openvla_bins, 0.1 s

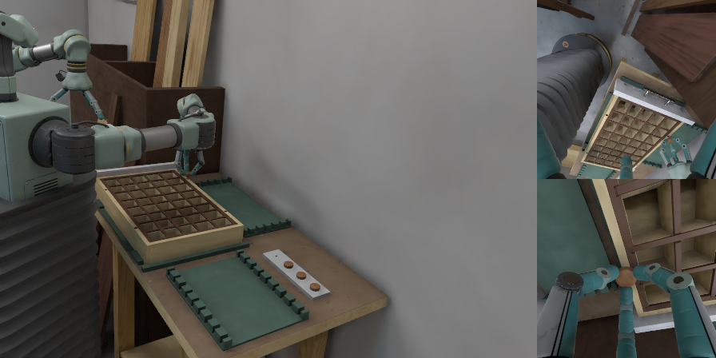R -293 -29 1677, -11 93 36, -98 -17 14, 22, tips 0 -19 146, 16 9 146, -17 9 147. L -660 -225 1608, -10 93 36, 0 -37 93, 142, tips 0 109 127, 95 -55 129, -95 -55 129. Base. Camera 715, 11 -92 -37

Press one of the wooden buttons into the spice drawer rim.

128 128 128 128 128 128 13 128 128 128 128 128 128 128 128 128 128 128 128 128 128 128 255 128 128 128 128 128 128 128 128 128 128 128 128
